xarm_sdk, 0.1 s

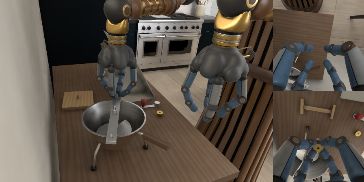R 598 -56 162, 0 0 -100, -77 64 0, 21, tips 0 -21 177, 20 0 177, 0 20 176, -21 0 177. L 437 221 217, 0 0 -100, -71 71 0, 49, tips 0 35 179, 34 0 179, 0 -34 179, -34 0 179. Camera 841 540 508, -42 -78 -47, -89 45 6
right.set_servo_cartesian([598.4, -55.9, 161.8, 179.7, 0.1, -130.0])
right.set_gripper_position(93)
right.move_thumb(0.0, -20.6, 177.4)
right.move_index(20.1, -0.3, 176.6)
right.move_middle(0.2, 20.5, 176.5)
right.move_ring(-20.9, 0.4, 177.4)
left.set_servo_cartesian([437.4, 221.4, 217.5, 179.9, -0.1, -135.0])
left.set_gripper_position(215)
left.move_thumb(0.0, 34.7, 178.6)
left.move_index(34.3, 0.2, 178.6)
left.move_middle(0.2, -34.3, 178.7)
left.move_ring(-34.5, 0.0, 178.6)

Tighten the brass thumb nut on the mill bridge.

right.set_servo_cartesian([598.6, -55.6, 162.3, 179.7, 0.0, -153.5])
right.set_gripper_position(29)
right.move_thumb(0.0, -10.7, 171.5)
right.move_index(7.1, -0.3, 169.6)
right.move_middle(-0.7, 6.6, 169.5)
right.move_ring(-5.9, -0.6, 169.3)
left.set_servo_cartesian([437.6, 221.6, 217.4, 179.9, -0.1, -135.0])
left.move_thumb(0.0, 34.8, 178.6)
left.move_index(34.3, 0.2, 178.7)
left.move_middle(0.2, -34.4, 178.7)
left.move_ring(-34.6, -0.1, 178.6)
